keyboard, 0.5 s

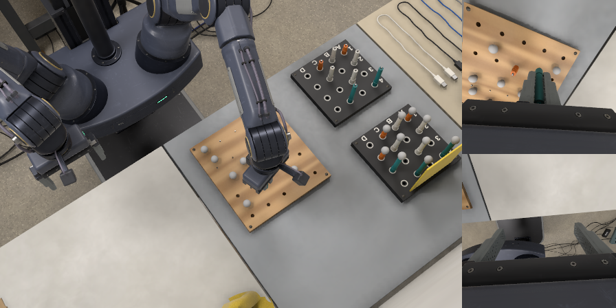R -382 1004 411, 0 100 0, -83 0 -56, 110. L 27 1141 425, 0 100 -1, -63 0 -78, 11. Base. Camera 2063, -4 92 40, 100 5 0

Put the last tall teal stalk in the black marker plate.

L> d62 f12 w98 q3 x11
